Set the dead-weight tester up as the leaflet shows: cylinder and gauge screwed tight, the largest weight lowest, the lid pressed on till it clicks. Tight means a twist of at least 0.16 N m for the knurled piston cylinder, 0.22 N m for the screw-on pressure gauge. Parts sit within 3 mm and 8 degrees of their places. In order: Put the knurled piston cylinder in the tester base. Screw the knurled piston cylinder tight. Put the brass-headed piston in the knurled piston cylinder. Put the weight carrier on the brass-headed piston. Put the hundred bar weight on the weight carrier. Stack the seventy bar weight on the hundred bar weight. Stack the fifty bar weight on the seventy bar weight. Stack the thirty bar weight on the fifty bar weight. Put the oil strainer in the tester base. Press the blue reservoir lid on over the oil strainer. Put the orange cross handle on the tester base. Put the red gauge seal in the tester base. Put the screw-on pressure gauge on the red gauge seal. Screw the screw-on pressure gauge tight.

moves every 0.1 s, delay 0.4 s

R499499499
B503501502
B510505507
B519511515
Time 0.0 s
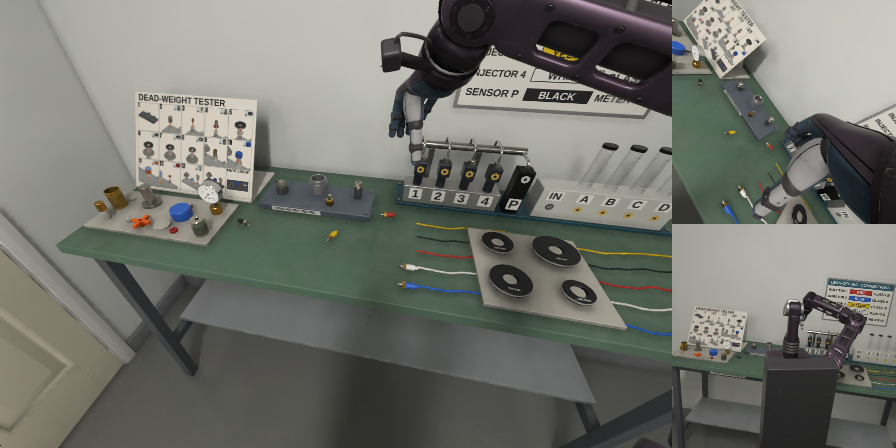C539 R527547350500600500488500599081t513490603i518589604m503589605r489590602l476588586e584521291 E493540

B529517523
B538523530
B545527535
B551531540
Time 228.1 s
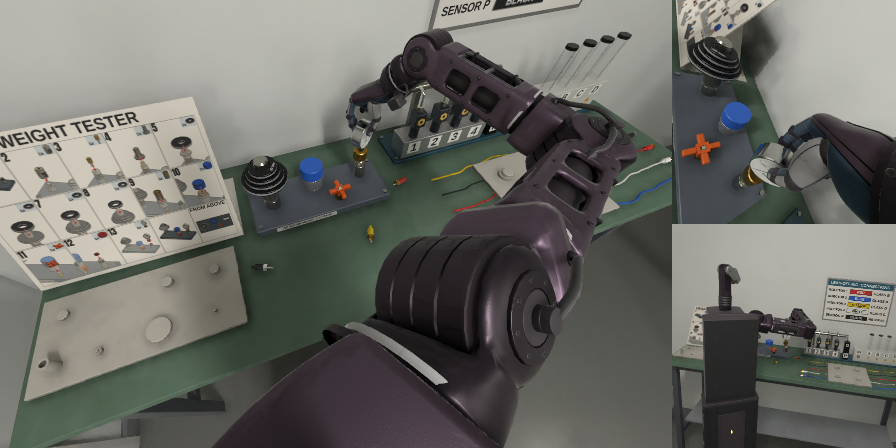C556 R516603379499600501417499556019t513523604i520554605m505554605r491536547l482536543e579566317 E450556

R499504498e500504499
Re500503499
R499498499
R499498498
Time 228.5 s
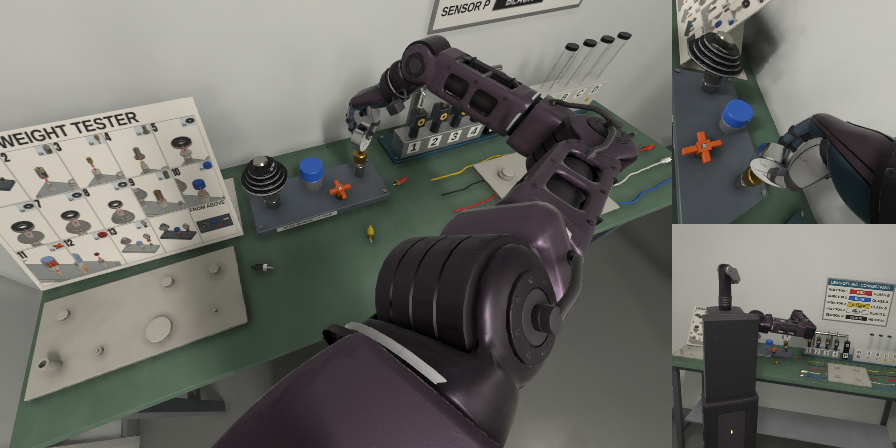C556 R516605379499600500417499556019t513523604i520554605m505554605r491536547l482536543e579566317 E450556

hold
hold
hold
hold
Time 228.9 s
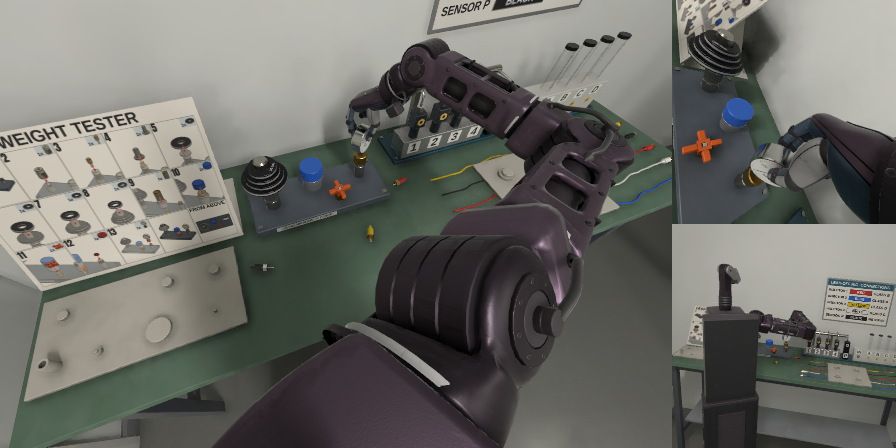C556 R516606379499600500417499556019t513523604i520554605m505554605r491536547l482536543e579567316 E450556

R499499498
hold
R499500498
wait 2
R499500498500507500500t504520493m499491497
R499500498500514500500
R499500498500519500500
R499500498500520500500
R499500498500520500500
R499500499500520500500
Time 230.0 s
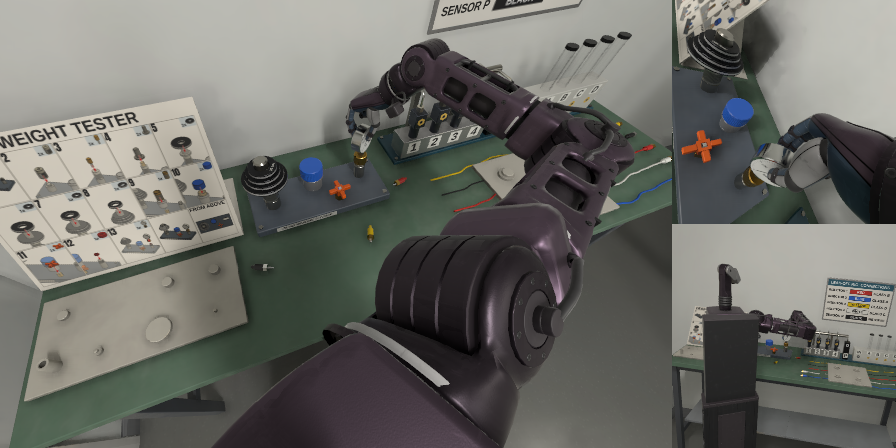C556 R516606379499600501418499558019t512523604i520554605m505554605r491536547l482536543e579567316 E450556

R499500498500521500500
R499500498500521500500
R499501498500520500500
R499501498500520499500e497490506
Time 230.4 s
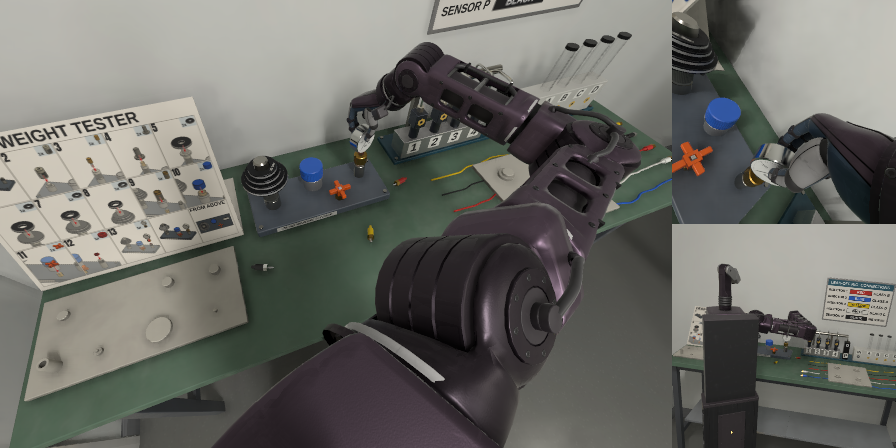C556 R516606379499600501436499576019t512523604i520554605m505555605r491536547l482536543e580567315 E450556

R499501498500520499500t506520493m500490496
R499501498500519500500t504515496i498491497m500492497e495486508
R499501498500513500500t501505499i499497499m500497499
Rt499499500i500501500m500501500
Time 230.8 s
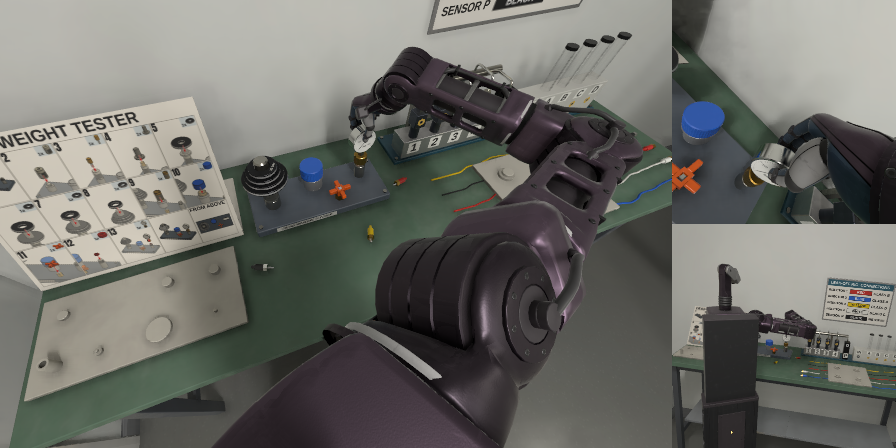C556 R516606379499600501458498591019t512523604i520554605m505555606r491536547l482536543e580566316 E450556

Rt500497500i500503500m500503500
Rt500495500i500504500m499504500
Rt501483500i500517499m500516499r500499504l500499503
Rt501475500i500527499m500526499r500499503l501498504
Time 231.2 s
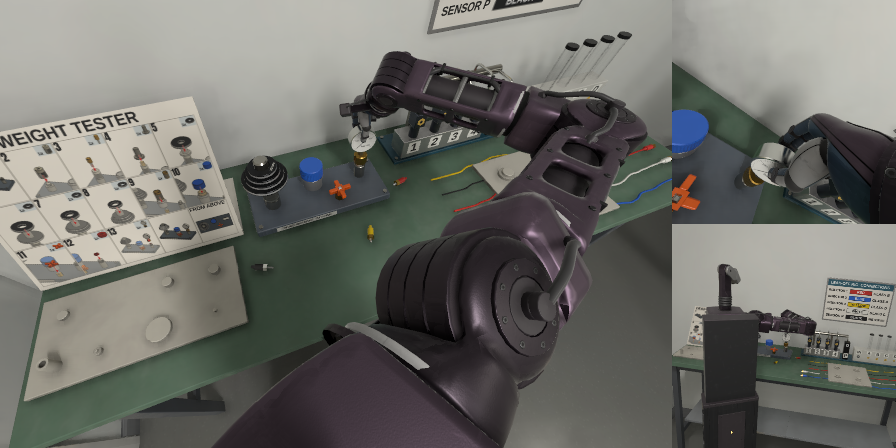C556 R516606379499600502481498598020t512523604i520555606m505556606r491536547l482536543e578561319 E450556

Ri500521499m501521499r500498506l501497504
Ri500510500m500510500r500500503l500499503
Rm500502500r500500503l500500503
R500500498t500499500r500500502
